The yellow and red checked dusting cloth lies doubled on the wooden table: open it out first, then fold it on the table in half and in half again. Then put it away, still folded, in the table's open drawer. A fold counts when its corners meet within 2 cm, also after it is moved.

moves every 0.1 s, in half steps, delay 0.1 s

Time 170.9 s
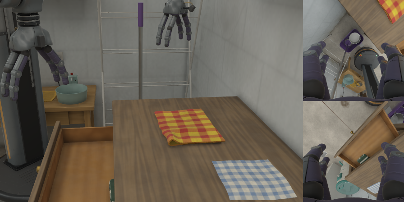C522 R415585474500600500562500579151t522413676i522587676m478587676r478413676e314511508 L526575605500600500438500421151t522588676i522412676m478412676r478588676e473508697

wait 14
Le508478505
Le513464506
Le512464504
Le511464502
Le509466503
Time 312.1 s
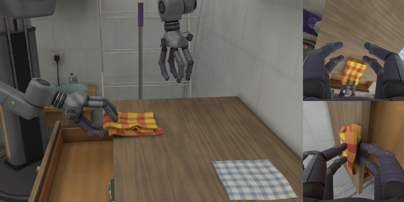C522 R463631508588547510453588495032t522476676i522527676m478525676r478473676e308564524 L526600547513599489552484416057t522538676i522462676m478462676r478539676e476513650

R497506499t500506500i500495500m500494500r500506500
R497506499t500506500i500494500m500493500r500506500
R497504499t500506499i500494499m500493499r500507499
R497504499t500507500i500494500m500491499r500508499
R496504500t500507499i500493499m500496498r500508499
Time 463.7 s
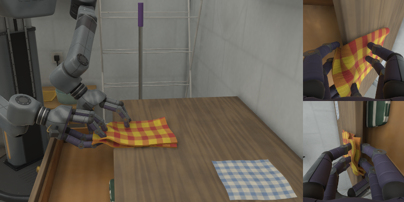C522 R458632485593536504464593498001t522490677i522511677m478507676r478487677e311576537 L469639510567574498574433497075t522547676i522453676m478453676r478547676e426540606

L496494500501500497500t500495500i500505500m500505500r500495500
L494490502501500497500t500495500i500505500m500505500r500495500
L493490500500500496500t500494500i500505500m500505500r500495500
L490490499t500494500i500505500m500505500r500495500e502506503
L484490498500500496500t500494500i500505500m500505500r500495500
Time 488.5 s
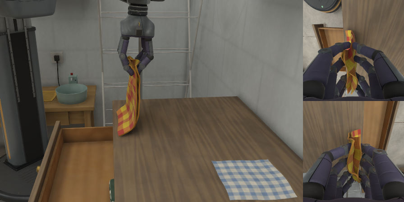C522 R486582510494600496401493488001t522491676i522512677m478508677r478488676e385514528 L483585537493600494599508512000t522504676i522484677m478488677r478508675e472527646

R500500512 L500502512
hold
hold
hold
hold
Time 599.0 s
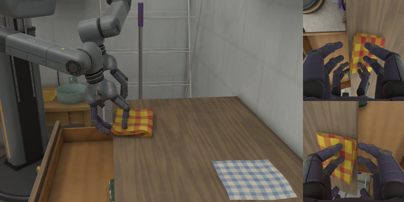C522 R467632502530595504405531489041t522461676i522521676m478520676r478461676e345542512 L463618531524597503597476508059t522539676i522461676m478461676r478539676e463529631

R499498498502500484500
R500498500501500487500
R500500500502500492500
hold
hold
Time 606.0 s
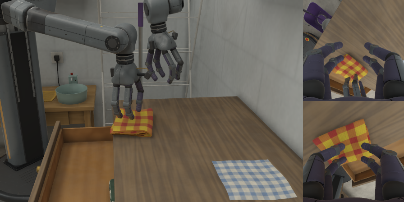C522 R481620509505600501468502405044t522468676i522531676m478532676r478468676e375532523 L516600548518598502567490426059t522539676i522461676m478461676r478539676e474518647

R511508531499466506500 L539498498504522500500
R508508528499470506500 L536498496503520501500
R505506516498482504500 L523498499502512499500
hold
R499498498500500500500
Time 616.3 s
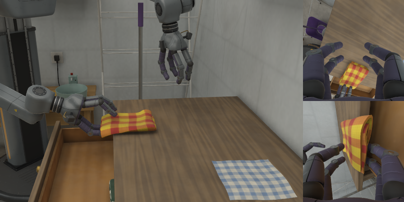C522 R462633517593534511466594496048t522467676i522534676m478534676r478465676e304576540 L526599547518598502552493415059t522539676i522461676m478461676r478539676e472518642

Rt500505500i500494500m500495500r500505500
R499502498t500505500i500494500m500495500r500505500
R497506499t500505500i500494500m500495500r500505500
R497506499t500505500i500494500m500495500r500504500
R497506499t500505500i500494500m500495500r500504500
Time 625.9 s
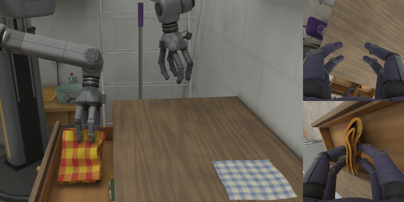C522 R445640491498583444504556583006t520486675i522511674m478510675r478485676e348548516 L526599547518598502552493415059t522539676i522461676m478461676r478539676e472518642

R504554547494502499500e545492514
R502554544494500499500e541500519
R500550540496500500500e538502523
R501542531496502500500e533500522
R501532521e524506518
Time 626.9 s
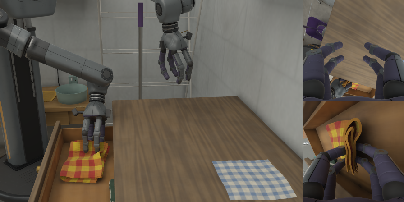C522 R446659507497579439504562579006t520486675i522511674m478510675r478485676e362548523 L526599547518598502552493415059t522539676i522461676m478461676r478539676e472518642

R499508498513498499500t502529484i500460475m500459473r500545472
R499516498529500498500t502508494i500485490m500484489r500520488
R499510498535502499500t501480501i500519501m500519500r500485499
R497504499535500499500t501469501i500534501m500534500r500469500
R498502501535500499500t501467501i500537501m500536500r500465501
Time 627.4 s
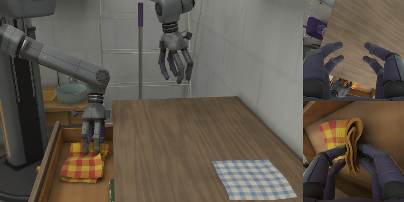C522 R446661507498588453503548588013t521482674i522515674m478515675r478484674e358548521 L526599548518598502552493415059t522539676i522461676m478461676r478539676e472518642

R500500500536500496500t501481500i500524500m500525500r500475501
R500502504536500496500t500495500i500514500m500515500r500492500
R498504501535500499500t500502500i500508500m500509500r500500501
R501498502535500499500i500503500m500504500r500503500
R500494500534500497500t500502500i500497500m500497500r500504500
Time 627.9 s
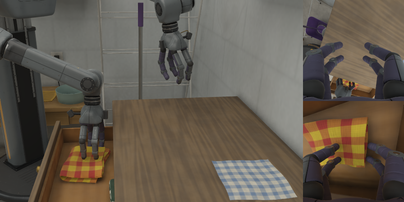C522 R446661509499599484504516599078t522452676i522550675m478550675r478451676e352549518 L526599547518598502552493415059t522539676i522461676m478461676r478539676e472518642

R500492500534500497500t500511499i500482499m500482499r500517498
R500494500537500498500t500520497i500470495m500469495r500529495
R499496503537500498500t500522496i500469494m500469494r500531494
R499496503532500498500i500482496m500482496r500519496
R499496503521500499500t500508500i500494500m500494500r500507500
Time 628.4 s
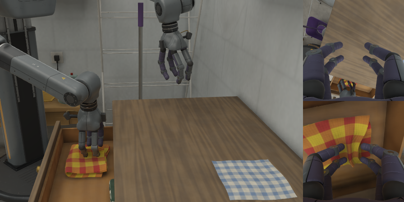C522 R446659510501599516504484599034t522471673i522524672m478525672r478476672e351552519 L526599547518598502552493415059t522539676i522461676m478461676r478539676e472518642

R499496506510500501500t500503502i500501503m500501503r500499503
R500498507t500500502i500504503m500504503r500496503
R500498507t500500502i500503503m500503503
R499498506r500497502
R499498506t500500501i500502502m500502502
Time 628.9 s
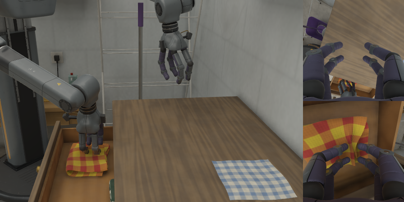C522 R446658512501597526504474596025t522477674i522521674m478521674r478480673e352553520 L526599548518598502552493415059t522539676i522461676m478461676r478539676e472518642

R500500507
R500500507t500501500
R500498507
R500498507r500499501
hold
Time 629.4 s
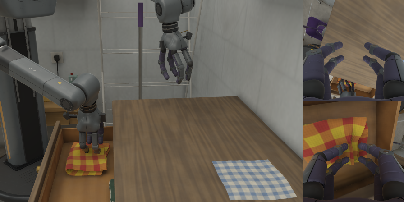C522 R446658513501597526504474597027t522477675i522523676m478524676r478478675e351553520 L526599547518598502552493415059t522539676i522461676m478461676r478539676e472518642

hold
R501498502
hold
hold
hold
R500490500494500499500t500499500i500501500m500501500r500499500
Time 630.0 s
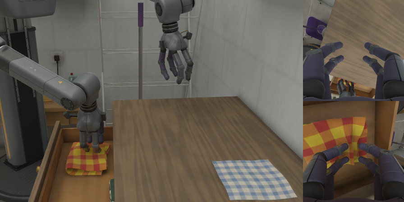C522 R446658514501597526504474597027t522477675i522523676m478524676r478477676e351553520 L526599547518598502552493415059t522539676i522461676m478461676r478539676e472518642

R500480500488500500500t500495500i500505500m500504500r500495500
R501478497481500500500t500491500i500508500m500508500r500492500
R500484496475500502500t500491500i500508500m500508500r500491500
R501490494472500501500
R502492492475500502500i500503500
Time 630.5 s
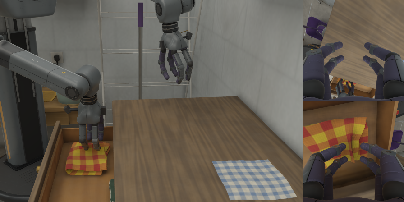C522 R446654513501599512504488599041t522469675i522530676m478530676r478470676e348549517 L526599547518598502552493415059t522539676i522461676m478461676r478539676e472518642

R501496494484500501500
hold
hold
hold
hold
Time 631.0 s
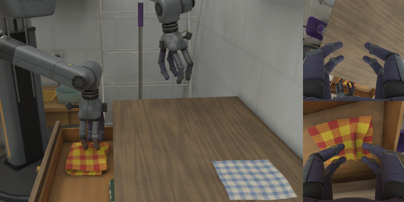C522 R447653511500600499504500600047t522467675i522533676m478532676r478467676e348547515 L526599547518598502552493415059t522539676i522461676m478461676r478539676e472518642

R499502503
hold
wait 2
R499508498
R500518496
R500522493
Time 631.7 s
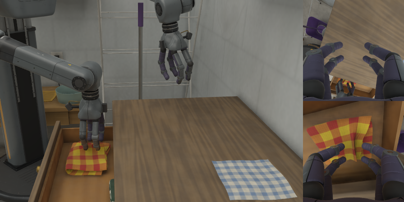C522 R447653511500600500504500600047t522467675i522533676m478532676r478467676e348548516 L526599547518598502552493415059t522539676i522461676m478461676r478539676e472518642

R499520491
R499516491
R500512493
R501510497500500500500
R499508498i500499500m500499500r500501500
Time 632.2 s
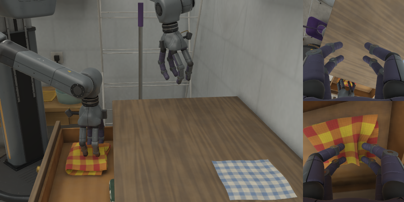C522 R447659509500600500504500600047t522467675i522533676m478532676r478467676e350549517 L526599547518598502552493415059t522539676i522461676m478461676r478539676e472518642

Rt500503500i500493499m500494499r500506499
Rt500507499i500488498m500488498r500511498
Rt500508499i500486497m500487497r500513497
Ri500492498m500492498r500509498
Ri500497500m500497500r500504500
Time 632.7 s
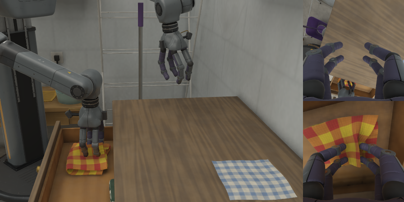C522 R447660509500600500504500600032t522473675i522524674m478524674r478476674e350550518 L526599547518598502552493415059t522539676i522461676m478461676r478539676e472518642

Rt500501500i500500501m500500501r500500501
Ri500501501m500501501r500499501
R500502500t500500501i500502501m500501501r500498501
Ri500515502m500515502
Ri500517503m500517503
Ri500516502m500517502
Ri500516501m500516501
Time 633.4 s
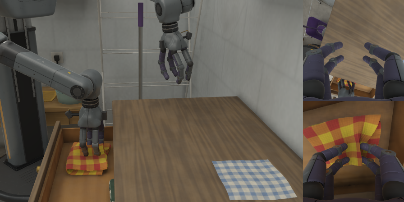C522 R447660509500600500504500600036t522475675i522530676m478531676r478478674e350550518 L526599547518598502552493415059t522539676i522461676m478461676r478539676e472518642

Ri500515500m500515500
Ri500513500m500514500
hold
hold
hold
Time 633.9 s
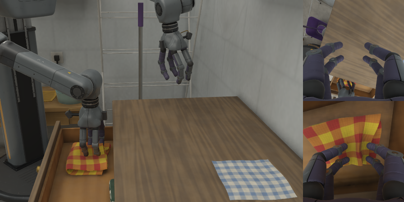C522 R447660509500600500504500600052t522475675i522547676m478549676r478478674e350550518 L526599547518598502552493415059t522539676i522461676m478461676r478539676e472518642

hold
R499492503i500503500
R500484500
R501484487
R504490476
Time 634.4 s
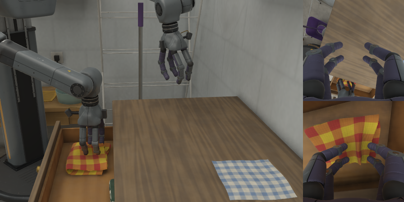C522 R447658509500600500504500600055t522475675i522550676m478552676r478477675e350549517 L526600547518598502552493415059t522539676i522461676m478461676r478539676e472518642

R504500476
R503506486
hold
hold
hold
hold
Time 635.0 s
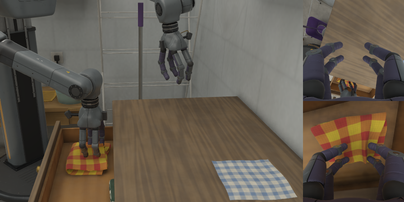C522 R447658505500600500504500600056t522475675i522550676m478552676r478477675e351549517 L526599547518598502552493415059t522539676i522461676m478461676r478539676e472518642

Ri500514500m500514499
Ri500517499m500514500
Ri500515499m500512500
Ri500511500m500508501
Ri500507500m500507500
Ri500506500m500507500
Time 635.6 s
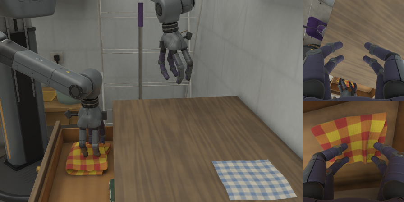C522 R447658505500600500504500600073t522475675i522567676m478566677r478477675e351549517 L526599547518598502552493415059t522539676i522461676m478461676r478539676e472518642

Ri500507500m500507500
Rm500506500
Ri500506500m500506500
Ri500506500m500506500
Rm500506500
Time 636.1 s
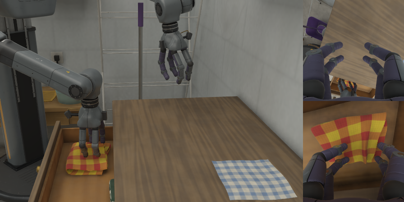C522 R447658505500600500504500600083t522475675i522577676m478577677r478477675e351549517 L526599547518598502552493415059t522539676i522461676m478461676r478539676e472518642

Rm500506499
Ri500494500m500496499
Ri500482504m500486503
Ri500482503m500485503
Ri500484502m500485502
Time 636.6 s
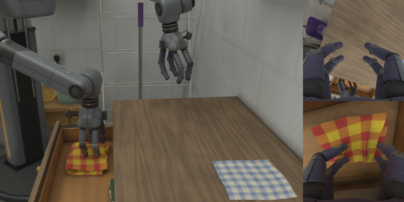C522 R447658505500600500504500600077t522475675i522571678m478575678r478477675e351549517 L526599547518598502552493415059t522539676i522461676m478461676r478539676e472518642

Ri500490500
Ri500492499m500492499
Ri500493499m500493499
Ri500493498m500493499
Ri500493498m500493499
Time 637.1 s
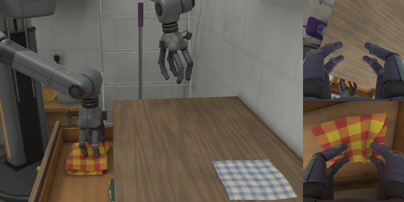C522 R447658505500600500504500600062t522475675i522556678m478559678r478477675e351549517 L526599547518598502552493415059t522539676i522461676m478461676r478539676e472518642

Ri500494498m500493498
hold
Rm500497499
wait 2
R500504500
R502508499
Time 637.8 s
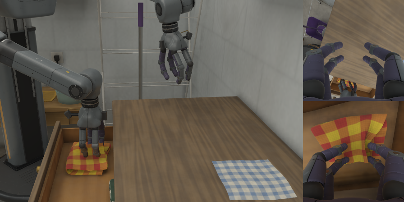C522 R447658505500600500504500600055t522475675i522549676m478551676r478477675e351549517 L526599547518598502552493415059t522539676i522461676m478461676r478539676e472518642

R500510500
R500508500
R500506500
hold
hold
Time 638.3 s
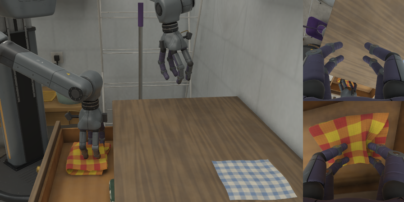C522 R447660504500600500504500600055t522475675i522549676m478551676r478477675e352550518 L526599548518598502552493415059t522539676i522461676m478461676r478539676e472518642

Ri500513500m500513500
Ri500517499m500512500
Ri500516499m500511500
Ri500512500m500508501
Ri500508500m500507501
Ri500506501m500507501
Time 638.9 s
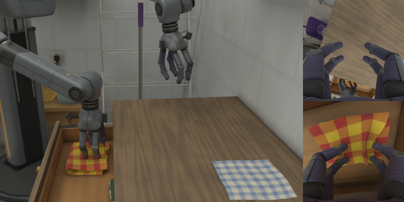C522 R447660504500600500504500600071t522475675i522566675m478562676r478478675e352550518 L526599547518598502552493415059t522539676i522461676m478461676r478539676e472518642

Ri500506500m500507500
Ri500506500m500508500
Ri500506500m500508500
Rm500507500
Rm500507499
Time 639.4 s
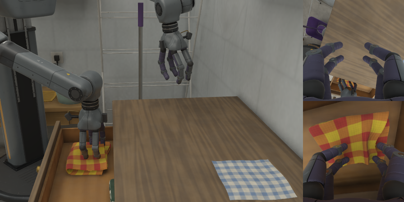C522 R447660504500600500504500600080t522475675i522575676m478569678r478478675e352550518 L526599547518598502552493415059t522539676i522461676m478461676r478539676e472518642

Rm500507499
Rm500507499
R501500502
R500498500m500506499
R500498500m500505499
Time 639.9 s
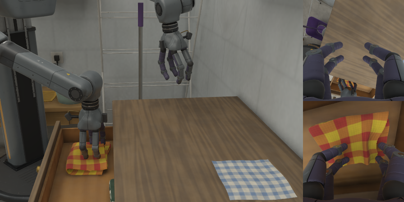C522 R447660505500600500504500600084t522475675i522578676m478579677r478478675e352550518 L526599547518598502552493415059t522539676i522461676m478461676r478539676e472518642

Rm500505499
Rm500505499
Rm500504500
hold
Rm500508497
hold
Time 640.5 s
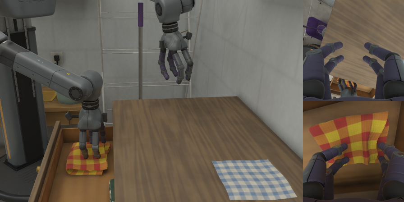C522 R447660505500600500504500600084t522475675i522578676m478588676r478478675e352549518 L526599547518598502552493415059t522539676i522461676m478461676r478539676e472518642

hold
hold
hold
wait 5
R500486500
R499474503500498500500
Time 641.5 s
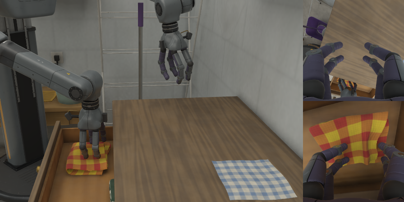C522 R447659505500600500504500600084t522475675i522578676m478595673r478478675e352549518 L526599547518598502552493415059t522539676i522461676m478461676r478539676e472518642

R504470514503492501500
R508476531506484501500
R511486536506480501500
R508496523
R503500508503496501500
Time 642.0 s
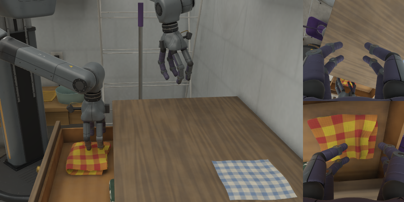C522 R449653511500600503493497600084t522475675i522578676m478595673r478477675e351548517 L526599547518598502552493415059t522539676i522461676m478461676r478539676e472518642

hold
hold
R502500506500496500500
R504500514502492499500
hold
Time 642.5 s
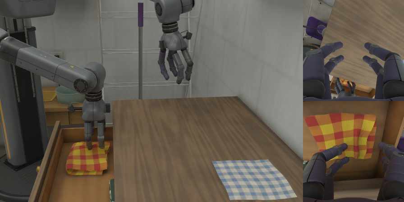C522 R450653512499600504490496599084t522475675i522578676m478595673r478477675e352548517 L526599547518598502552493415059t522539676i522461676m478461676r478539676e472518642

R499500503
hold
hold
Rm500501500
Ri500492500m500493503r500497501
Ri500480503m500490503
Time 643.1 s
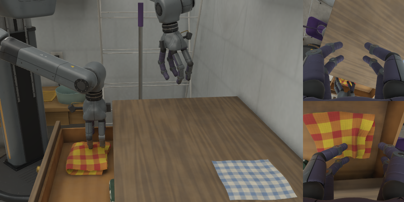C522 R450654513500600504489496599084t522475675i522578676m478595673r478477675e352548517 L526599547518598502552493415059t522539676i522461676m478461676r478539676e472518642

Rt500500501i500480503m500480507r500498501
Ri500480502m500480506
Ri500480500m500479505
Ri500480499m500479504
Ri500480498m500479502
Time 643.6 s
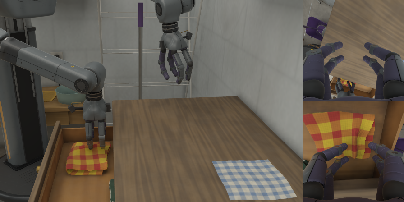C522 R450654513500600504489496599054t522475676i522548678m478568681r478475676e352548517 L526599547518598502552493415059t522539676i522461676m478461676r478539676e472518642

Ri500482498m500479501
Ri500486499m500480500
Ri500492499m500484499
Rm500488498
Rm500492498
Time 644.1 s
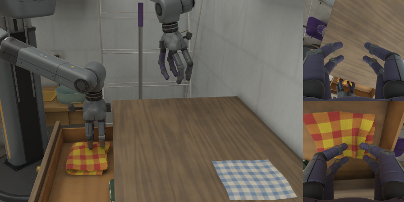C522 R450654513500600504489496599032t522475676i522526676m478539682r478475676e352548517 L526599547518598502552493415059t522539676i522461676m478461676r478539676e472518642

Rm500494498
R500500500m500494497
R498502501m500494497
R498506501m500495497
R498512501m500496498
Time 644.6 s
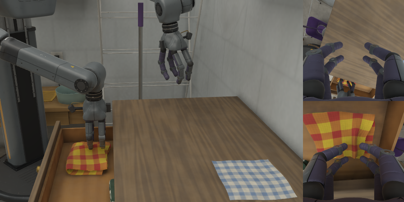C522 R450654513500600504489496599032t522475676i522526676m478528678r478475676e352548517 L526599547518598502552493415059t522539676i522461676m478461676r478539676e472518642

R500516500
R500520500
R500518500
R500516500
R501512502
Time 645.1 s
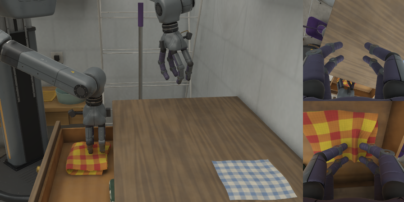C522 R449659513500600504489495599032t522475676i522526676m478525676r478475676e353550519 L526600547518598502552493415059t522539676i522461676m478461676r478539676e472518642

R500508500
R500506500
hold
hold
Ri500513500m500512500
Ri500515501m500514501
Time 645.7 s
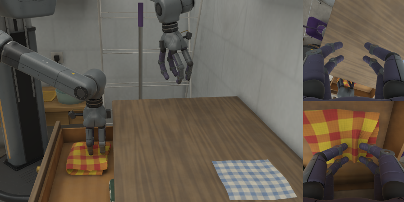C522 R450660513500600504489496599031t522475676i522526676m478525676r478475676e354550520 L526599547518598502552493415059t522539676i522461676m478461676r478539676e472518642

Ri500516501m500515501
Ri500516500m500515500
Ri500515500m500515500
Rm500513499
hold
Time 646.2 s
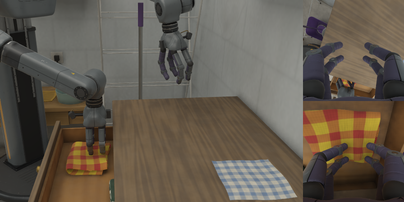C522 R450660513500600504489496599053t522476676i522548676m478546677r478475676e354550520 L526599548518598502552493415059t522539676i522461676m478461676r478539676e472518642

hold
hold
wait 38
R496502493
R489502483
R485504474
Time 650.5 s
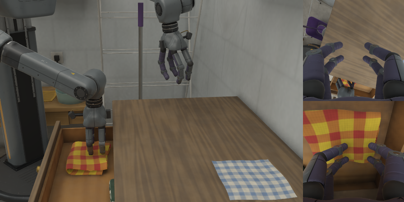C522 R449660512500600504489496599056t522476676i522551676m478552676r478476676e353550520 L526599548518598502552493415059t522539676i522461676m478461676r478539676e472518642

R484504468
R487504465
R489504464
R493502464
R495502463
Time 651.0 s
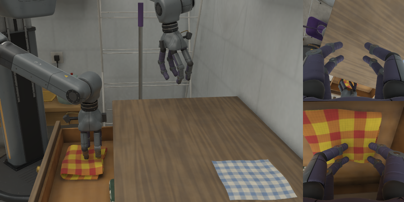C522 R446660504500600505489495599056t522477676i522552676m478552676r478476675e352550518 L526599547518598502552493415059t522539676i522461676m478461676r478539676e472518642

R496502464
R499502465
R501502468
R502502473
hold
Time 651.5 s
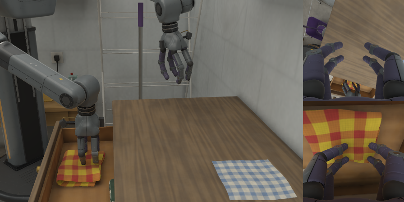C522 R446660495500600505489495599056t522477676i522552676m478552676r478476675e354549519 L526599547518598502552493415059t522539676i522461676m478461676r478539676e472518642

R498502494
hold
hold
R499504487
R501504476
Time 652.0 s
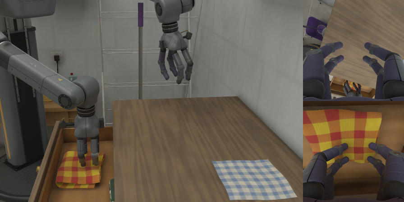C522 R446660493500600504489496599056t522477676i522552676m478552676r478476675e354549519 L526599548518598502552493415059t522539676i522461676m478461676r478539676e472518642

R501502468
R501502464
R498504461
R500502460
R500502460
